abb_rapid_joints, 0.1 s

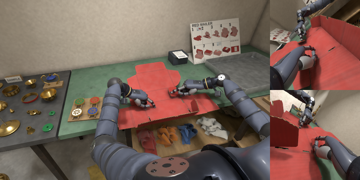R joints 30 14 -10 77 70 -69 -59, 619 -105 852, 20 39 -90, 42 79 44, 0, tips 33 78 94, 30 114 120, 5 40 64, -10 38 58, -22 37 55. L joints 46 22 -31 65 79 -85 -71, 591 137 841, 0 -13 -99, -2 99 -13, 0, tips 33 -78 95, 29 -110 121, 5 -41 64, -10 -38 59, -22 -37 54. Torso joints 685. Base. Camera 11 282 1444, 77 -14 -62, -22 -98 -4
T_ROB_R: MoveAbsJ [29.9,13.6,-9.6,77.5,69.6,-68.8,-58.8], vmax, fine, tool0;
T_ROB_R: g_MoveTo 0.0;
T_ROB_R: Set_thumb [33.0,78.0,94.3];
T_ROB_R: Set_index [29.9,114.2,120.4];
T_ROB_R: Set_middle [5.2,40.1,63.9];
T_ROB_R: Set_ring [-9.7,37.7,58.4];
T_ROB_R: Set_little [-22.3,37.3,54.6];
T_ROB_L: MoveAbsJ [46.0,22.2,-30.8,65.2,79.4,-85.0,-70.7], vmax, fine, tool0;
T_ROB_L: g_MoveTo 0.0;
T_ROB_L: Set_thumb [32.7,-77.9,94.8];
T_ROB_L: Set_index [29.0,-109.8,121.3];
T_ROB_L: Set_middle [5.2,-40.6,63.7];
T_ROB_L: Set_ring [-9.8,-37.6,58.6];
T_ROB_L: Set_little [-22.0,-37.1,54.4];
Set_torso [685.4];
Set_base [0.0,0.0,0.0];

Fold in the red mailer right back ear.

T_ROB_R: MoveAbsJ [30.5,14.8,-11.2,86.1,66.0,-72.4,-49.9], vmax, fine, tool0;
T_ROB_R: Set_thumb [33.1,77.2,94.6];
T_ROB_R: Set_index [28.9,113.2,120.4];
T_ROB_R: Set_middle [5.2,40.6,63.6];
T_ROB_R: Set_ring [-9.7,37.7,58.3];
T_ROB_R: Set_little [-22.2,37.3,54.5];
T_ROB_L: MoveAbsJ [46.1,22.0,-32.2,64.8,77.3,-84.7,-70.4], vmax, fine, tool0;
T_ROB_L: Set_thumb [32.7,-77.2,95.4];
T_ROB_L: Set_index [28.0,-96.5,125.1];
T_ROB_L: Set_middle [5.2,-40.6,63.6];
T_ROB_L: Set_ring [-9.9,-37.7,58.5];
T_ROB_L: Set_little [-21.8,-37.1,54.4];
Set_base [0.2,0.0,0.0];
